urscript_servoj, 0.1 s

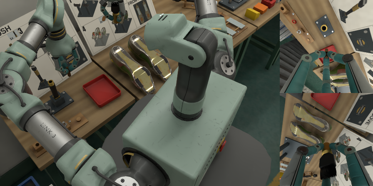R joints 131 50 -123 92 -100 109 -164, 495 -345 240, 0 0 -100, 96 -28 1, 21, tips 0 -16 147, 15 9 146, -18 10 147. L joints 100 0 -84 72 -125 122 19, 512 -71 181, 0 0 -100, 97 -23 0, 6, tips 0 12 146, 9 -5 147, -9 -5 147. Torso joints 339. Base. Camera -93 349 895, 36 -51 -78, -83 -56 -1
servoj([2.2843, 0.8667, -2.1428, 1.6086, -1.7522, 1.8966, -2.8596]) # right
rq_move(218) # right
set_thumb([0.000, -0.016, 0.147]) # right
set_index([0.015, 0.009, 0.146]) # right
set_middle([-0.018, 0.010, 0.147]) # right
servoj([1.7386, -0.0045, -1.4722, 1.2619, -2.1752, 2.1216, 0.3254]) # left
rq_move(244) # left
set_thumb([0.000, 0.012, 0.146]) # left
set_index([0.009, -0.005, 0.147]) # left
set_middle([-0.009, -0.005, 0.147]) # left
set_torso([0.339])
set_base([0.000, 0.000, 0.0000])

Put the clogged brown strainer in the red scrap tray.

servoj([2.2835, 0.8658, -2.1424, 1.6085, -1.7522, 1.8961, -2.8587]) # right
rq_move(244) # right
set_thumb([-0.001, -0.014, 0.146]) # right
set_index([0.009, 0.009, 0.144]) # right
set_middle([-0.008, 0.006, 0.143]) # right
servoj([1.6745, -0.0734, -1.4597, 1.3230, -2.2136, 2.0923, 0.4647]) # left
rq_move(255) # left
set_thumb([0.000, 0.008, 0.145]) # left
set_index([0.004, -0.001, 0.144]) # left
set_middle([-0.003, -0.002, 0.143]) # left
